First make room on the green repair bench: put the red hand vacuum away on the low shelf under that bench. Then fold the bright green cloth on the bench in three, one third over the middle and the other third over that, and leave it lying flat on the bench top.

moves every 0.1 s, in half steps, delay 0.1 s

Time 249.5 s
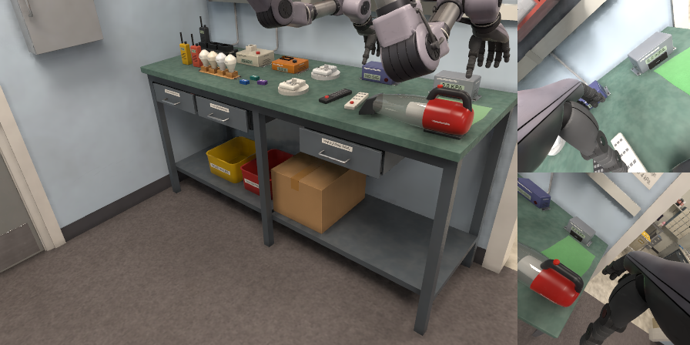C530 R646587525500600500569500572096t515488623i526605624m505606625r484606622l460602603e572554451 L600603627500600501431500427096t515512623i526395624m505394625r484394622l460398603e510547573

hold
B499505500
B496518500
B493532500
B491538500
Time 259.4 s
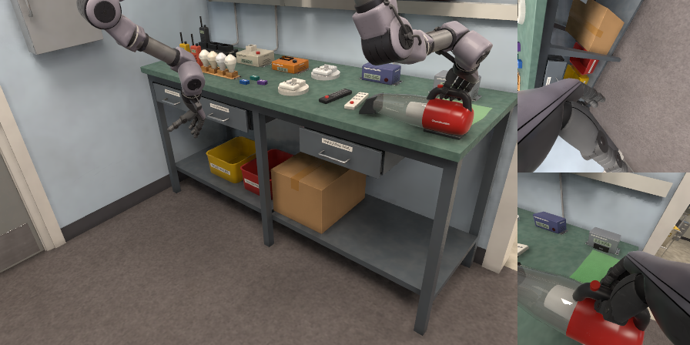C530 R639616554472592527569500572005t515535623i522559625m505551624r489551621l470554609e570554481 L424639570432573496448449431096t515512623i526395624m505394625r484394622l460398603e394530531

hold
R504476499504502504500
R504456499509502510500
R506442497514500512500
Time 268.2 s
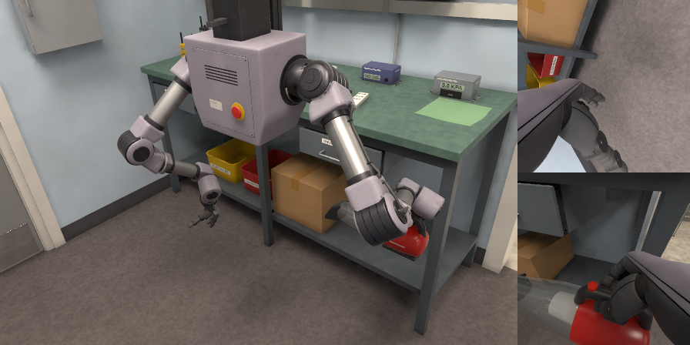C530 R604707517463586536570500571006t515534623i522560626m505551624r489550620l470554609e557634423 L424743570432574496448449431096t515512623i526395624m505394625r484394622l460398603e394633531

R501544499m500496498r500505503l500498499e499544501 L503550500e506546500
R503540500e501540501 L501546499e503542500
R503534500e504536499 L500540500e500540500
R503528500l499501500e506530495 L503534500e497536500
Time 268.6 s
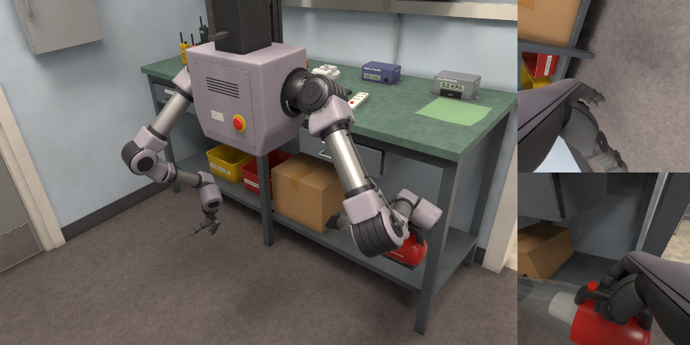C530 R604716516463586536570500571006t515534623i522560626m505551624r489550620l471553608e556643424 L424753570432573496448449431096t515512623i526395624m505394625r484394622l460398603e395642531

R503528500e507530493 L503536500e497538500
R503530500e506534495 L501538499e499540501
R503532500e504534496 L500540500e499540501
R503532500e504532496 L501538501e499538501
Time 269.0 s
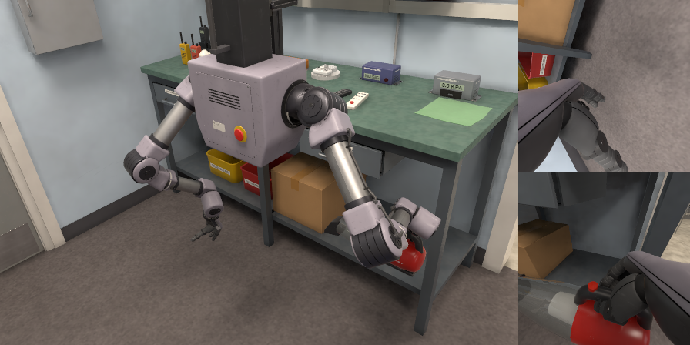C530 R604724516463586536570500571006t515534623i522560626m505551624r489550620l470555609e556651424 L424760569432574496448449431096t515512623i526395624m505394625r484394622l460398603e395650531

R501532501e504534496 L501540501e499540501
R501532501e506534495 L503538500e499540501
R501532499e506534495 L503538500e499540501
R501530499e507530493 L501536499e497538500
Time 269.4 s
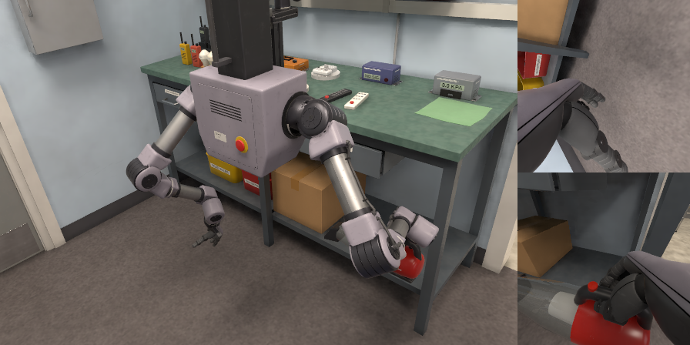C530 R604732517463586536570500571006t515534623i522560626m505551624r489550620l470555609e556659424 L424768570432574496448449431096t515512623i526395624m505394625r484394622l460398603e395657531

R503530500e507530493 L501536499e497538500
R503534500e506536497 L501542499e500542500
R503534500e506534495 L501540501e499542501
R503534500t506531486r500505504l499500500e504534496 L501540501e499542501
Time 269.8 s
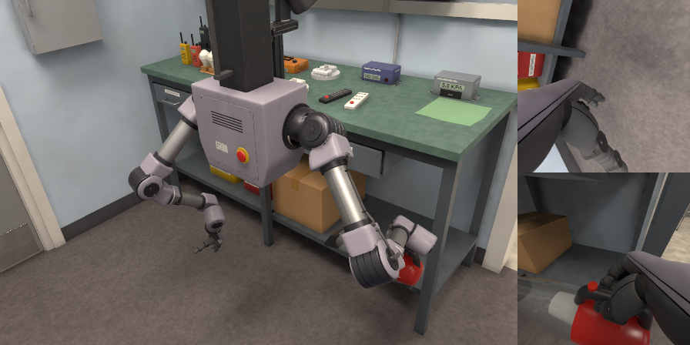C530 R604740516463586536570500571006t515534623i522560626m505551624r489550620l470555609e556667424 L424777569432573496448449431096t515512623i526395624m505394625r484394622l460398603e395666531

R503534500e504536496 L503542500e499542501
R503532500e504534496 L503540500e500540500
R503530500e506532495 L503538500e499540501
R503528500e507530493 L503536500e497538500
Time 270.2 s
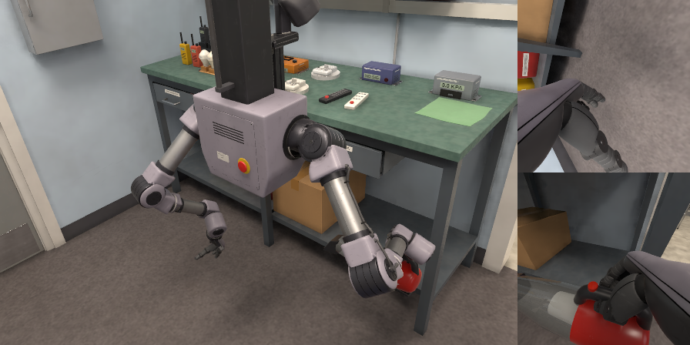C530 R604748517463586536570500571006t515534623i522560626m505551625r489550621l470555609e556676424 L424785570432574496448449431096t515512623i526395624m505394625r484394622l460398603e395674531

R503532500e506534495 L501538499e499540501
R503534500e504534496 L500540500e499540501
R501534499e504534496 L501540501e499540501
R501530499e506532495 L501538501e499540501
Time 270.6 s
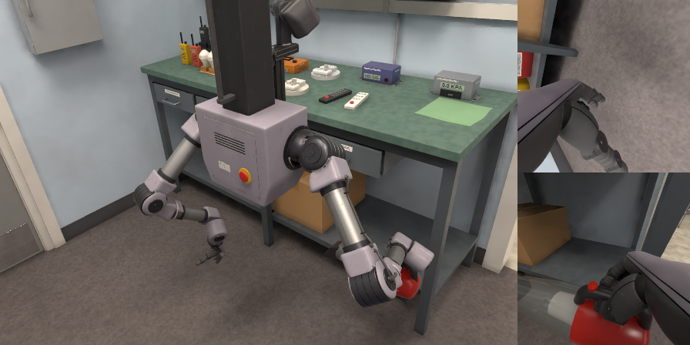C530 R604756517463586536570500571006t515534623i522560626m505551625r489550621l470555609e556684424 L424793570432573496448449431096t515512623i526395624m505394625r484394622l460398603e395682531

R503530500e506532495 L503538500e500538500
R503530500e506532495 L503536500e499538499
R503530500e506532495 L503536500e499538501
R503530500e506532495 L503536500e497538500
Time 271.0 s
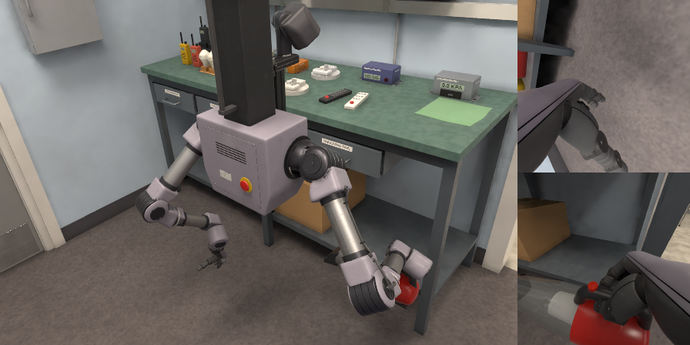C530 R604764516463586536570500571006t515534623i522560626m505551625r489550621l470555609e556691424 L424800570432574497448449431096t515512623i526395624m505394625r484394622l460398603e395690531

R503526500e509528492 L501532499e496536501
R503516500e513520488 L501524499e492530500
R503506500e509518492 L501514499e492520500
L503506500
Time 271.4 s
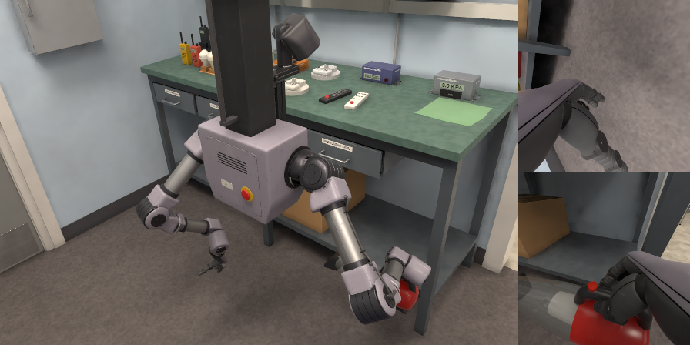C530 R604770517463586536570500571006t515534623i522560626m505551625r489550621l470555609e557698423 L424806569432574496448449431096t515512623i526395624m505394625r484394622l460398603e394697531

hold
hold
hold
hold
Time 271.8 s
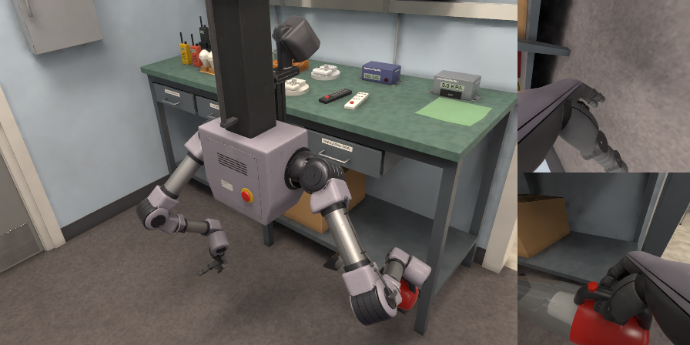C530 R604770516463585536570500572006t515534623i522560626m505551625r489550621l470555609e557699423 L424807570432574496448449431096t515512623i526395624m505394625r484394622l460398603e394697531

R491492526
R482490551
R472488576
R471488588503500503500
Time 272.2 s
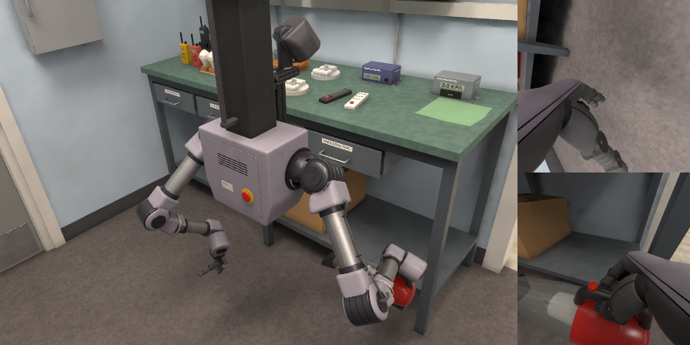C530 R601770523463586536570500572006t515534623i522560626m505551625r489550621l470555609e553704426 L425807569432574496448449431096t515512623i526395624m505394625r484394622l460398603e394698530

R475490589
R487490587
R508490581
R531492580
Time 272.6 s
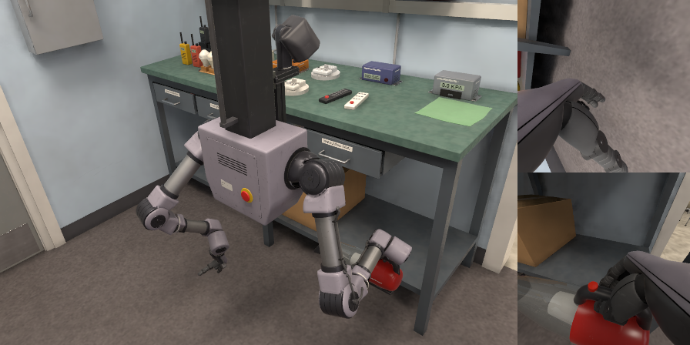C530 R596769541463586536570500572006t515534623i522560626m505551625r489550621l470555609e541720446 L424807570432573497448449431096t515512623i526395624m505394625r484394622l460398603e394698531

R551496575
R563496570
R566496567
R566498564
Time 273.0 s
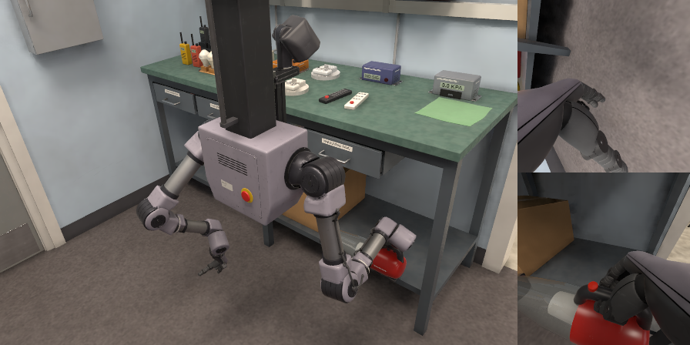C530 R606769556463586536570500572006t515534623i522560626m505551625r489550621l470555609e545727466 L424807570432574497448449431096t515512623i526395624m505394625r484394622l460398603e394697530

R565498563
R563498564
R563496564
R565498563
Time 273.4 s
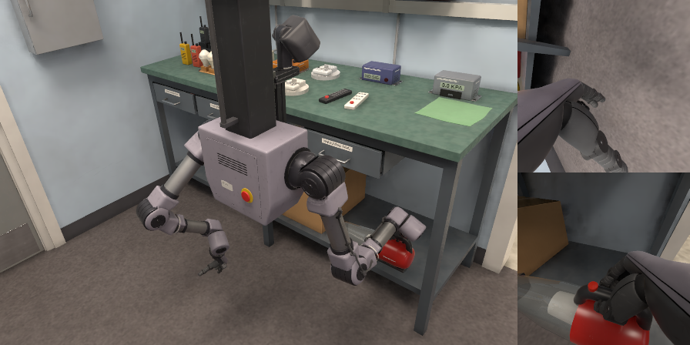C530 R619770569462586536570501572006t515534623i522560626m505551625r489550621l470555609e555727483 L424807569432574497448449431096t515512623i526395624m505394625r484394622l460398603e394697531

R558504556
R547512544
R528524526
R512532511
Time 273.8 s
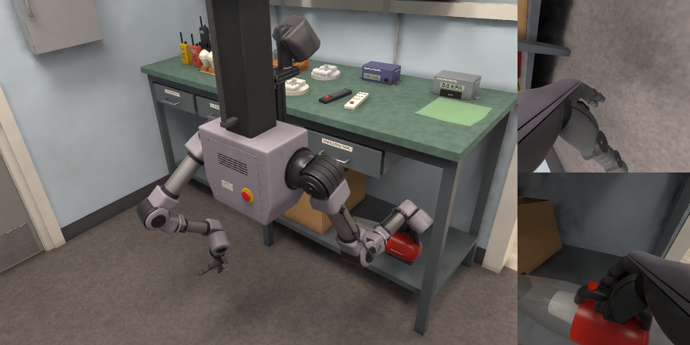C530 R630773580463586536570500572006t515534623i522560626m505551625r489550621l470555609e565722497 L425807570432574497448449431096t515512623i526395624m505394625r484394622l460398603e394697531

R501536501
R501532499
R503516500
Rt507530486r499506503l499500500
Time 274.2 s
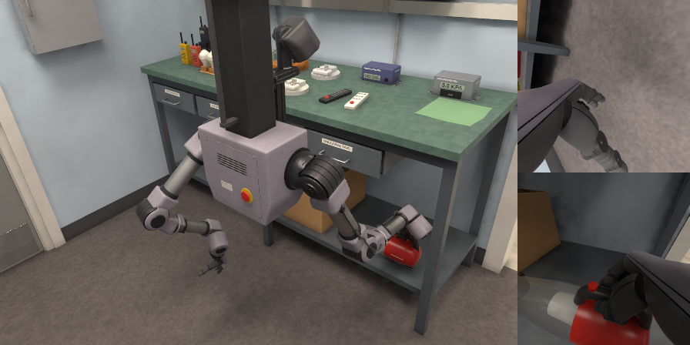C530 R630781581463586536570501572006t515534623i522560626m505551625r489550621l470555609e567721501 L424807569432573496448449431096t515512623i526395624m505394625r484394622l460398603e394698531

hold
hold
hold
hold
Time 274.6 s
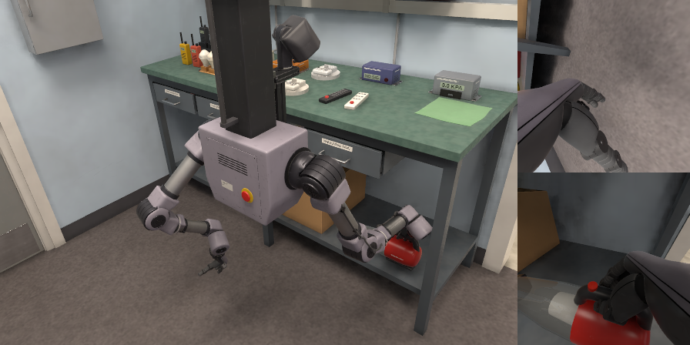C530 R630781581463586536570500572006t515534623i522560626m505551624r489550620l470555609e567721501 L424807569432574496448449431096t515512623i526395624m505394625r484394622l460398603e394698531

R503494500
R504496502
hold
hold
